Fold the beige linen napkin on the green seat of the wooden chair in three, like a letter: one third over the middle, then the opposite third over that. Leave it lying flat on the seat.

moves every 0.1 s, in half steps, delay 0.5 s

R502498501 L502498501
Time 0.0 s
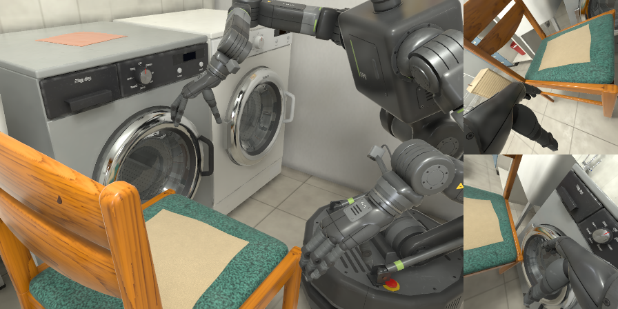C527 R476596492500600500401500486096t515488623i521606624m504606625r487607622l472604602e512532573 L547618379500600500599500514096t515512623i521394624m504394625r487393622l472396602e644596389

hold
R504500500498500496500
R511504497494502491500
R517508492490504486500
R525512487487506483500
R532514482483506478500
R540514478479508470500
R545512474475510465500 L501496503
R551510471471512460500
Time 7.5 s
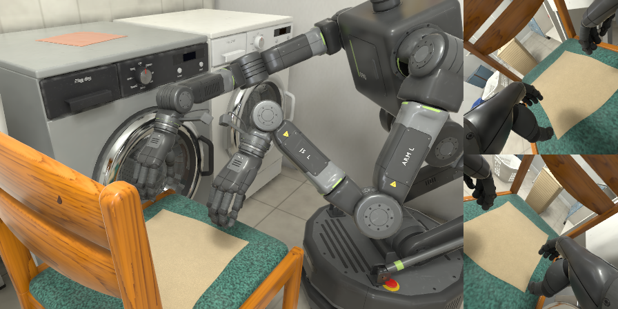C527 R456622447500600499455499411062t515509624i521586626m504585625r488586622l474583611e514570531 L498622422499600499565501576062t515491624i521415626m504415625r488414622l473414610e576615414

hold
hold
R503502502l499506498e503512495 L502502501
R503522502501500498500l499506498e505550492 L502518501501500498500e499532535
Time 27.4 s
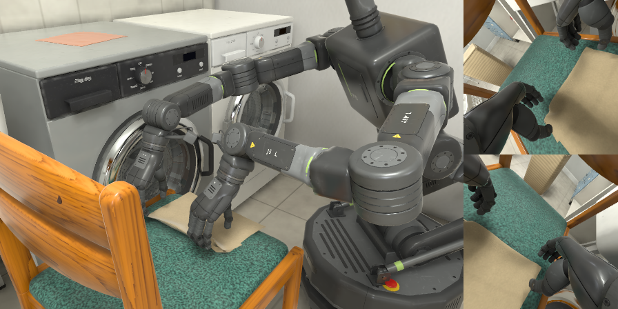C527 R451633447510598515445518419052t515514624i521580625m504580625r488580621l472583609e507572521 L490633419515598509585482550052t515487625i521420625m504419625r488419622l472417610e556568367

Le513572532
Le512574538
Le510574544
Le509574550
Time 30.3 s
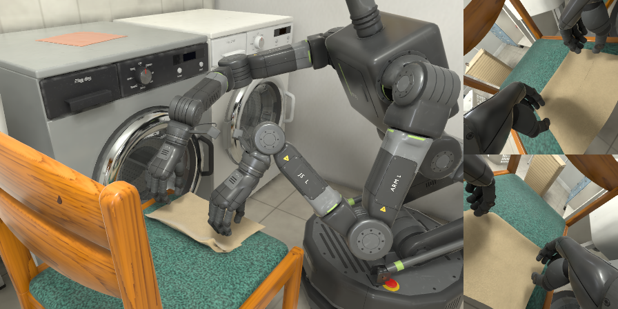C527 R462634457503600506444507418025t515527624i521567625m504567626r488566621l473569610e504575545 L500634429506600504586493551028t515474624i521432625m504431625r488432622l473430609e575632417

R505522508m500502500 L506522506t500499500i500501500m501500500
R505512503i500503501 L506512506t500503501m500500501
R506504506 L508506510
R508500510 L510500514i500499500
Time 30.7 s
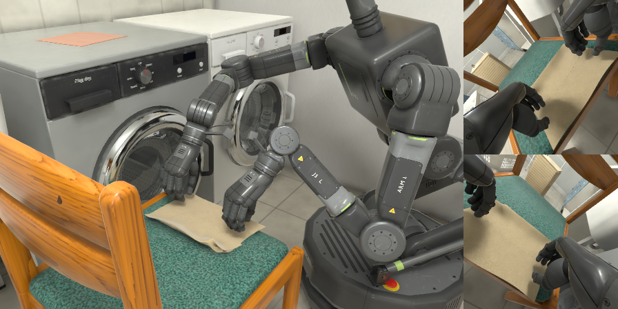C527 R469639465500600501444500417019t516531624i521564625m504564625r488566621l472568610e506579559 L506639437500600500586500551023t515472624i521434625m504433625r488434622l472432609e584634418

R510498511499500502500 L510500514499500502500t500502500
R508492510496500502500 L510494511498500503500t500503500m500499500
R506482509492500505500t500496500i500503499m500503500r500503500l500503500 L508484510496500507500t500505501i500497501m500497500r500498500l500498500
R505472510484500511500t500491500i500509499m500509500r500509500l500508500 L510474511490500515500t500510500i500491500m500491499r500492500l500492500
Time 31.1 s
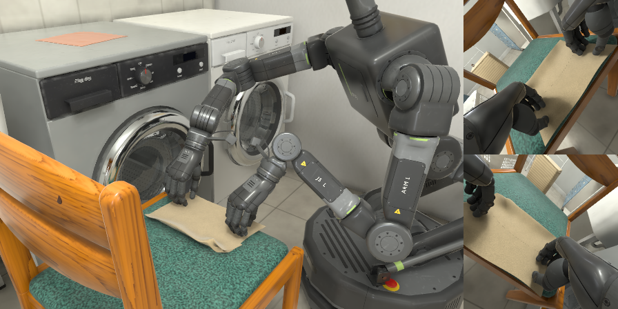C527 R470643467500600500444500417022t515529624i521566625m504566625r488566621l472568610e507582561 L507643438499600500586501551019t515469624i521436625m504435625r488434622l472432609e589635419

R508468517476500516500t500486500i500514500m500513500r500512500l501513500 L513468513485500524500t500513500i500487500m500487500r500488500l500488500
R510472525472500518500m500511500r500511500e526518564 L518472516482500529500t500511500i500488500m500488500r500489500l500489500e527500486
R509476534469500519500l500506499 L522476521481500530500l500493500e533500485
R509482541469500519500 L527482524481500530500e538498488
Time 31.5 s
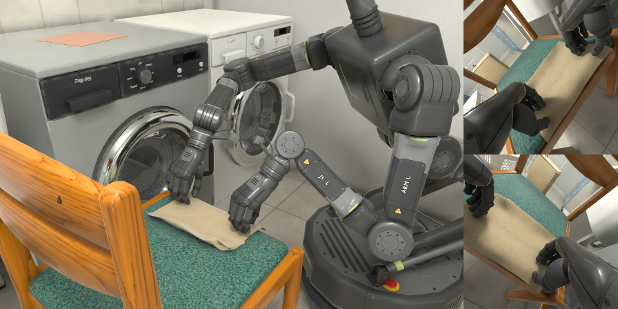C527 R472643469499600498444498417023t515528624i521566626m504566625r488566621l472568610e508583564 L509643441497600499586503551022t515472624i521435625m504435625r488434622l472432609e590636420

R507486545471500520500l500501500 L528488527482500529500
R508492548472500518500 L530492528482500529500
R508498548473500516500 L531496526484500525500
R504500531484500511500 L520498517489500517500
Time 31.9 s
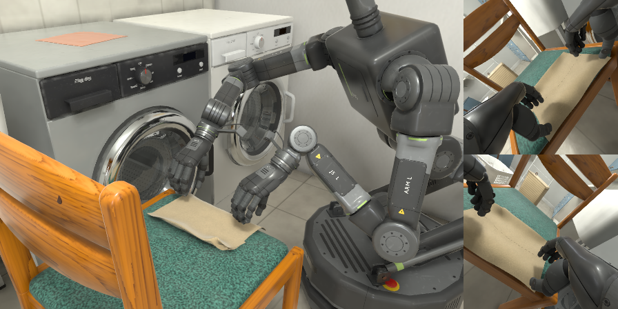C527 R472637472487598482445478419050t515515624i521579625m504579625r488579622l473581610e512585574 L511637443481597489584522550049t515485625i521421625m504421625r488421622l472419610e594636419

R503498511 L507500507
hold
hold
hold
